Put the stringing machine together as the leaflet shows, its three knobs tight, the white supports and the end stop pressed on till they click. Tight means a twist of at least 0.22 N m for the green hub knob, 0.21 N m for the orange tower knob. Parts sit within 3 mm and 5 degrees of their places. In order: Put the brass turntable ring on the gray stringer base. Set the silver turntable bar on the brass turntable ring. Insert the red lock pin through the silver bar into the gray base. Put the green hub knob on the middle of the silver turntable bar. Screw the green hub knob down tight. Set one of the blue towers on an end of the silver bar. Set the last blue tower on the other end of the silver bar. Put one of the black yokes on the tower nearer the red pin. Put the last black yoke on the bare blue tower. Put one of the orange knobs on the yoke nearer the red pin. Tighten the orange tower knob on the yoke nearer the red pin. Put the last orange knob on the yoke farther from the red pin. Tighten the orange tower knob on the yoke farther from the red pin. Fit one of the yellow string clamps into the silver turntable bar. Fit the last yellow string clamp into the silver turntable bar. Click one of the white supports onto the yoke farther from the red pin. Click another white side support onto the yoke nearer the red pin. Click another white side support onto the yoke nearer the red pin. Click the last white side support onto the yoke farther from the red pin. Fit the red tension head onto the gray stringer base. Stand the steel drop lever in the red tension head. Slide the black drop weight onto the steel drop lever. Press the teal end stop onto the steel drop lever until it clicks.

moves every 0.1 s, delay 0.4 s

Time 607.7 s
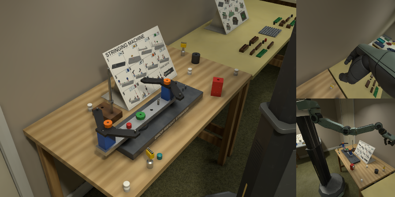C536 R555622671474596505516500599023t520526649i520586650m508552589r486548579e587577555

R500508500e500508500
R500512500e500513500
R500515500e500516500
R500519500e500518500
R500523500e500519500
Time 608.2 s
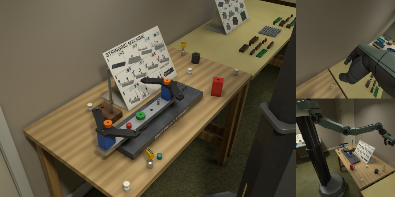C536 R555623672474596505516500599023t520526649i520586650m508552589r486548579e587578555

R500523500e500520500
R500521500e500521500
R500520500e500521500
R500521500e500521500
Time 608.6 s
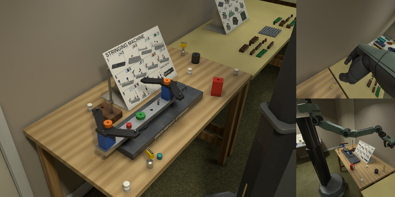C536 R555631672474596505516500599023t520526649i520586650m508552589r486548579e587585555

R500521500e500521500
R500521500e500521500
R500519500e500521500
R500520500e500521500
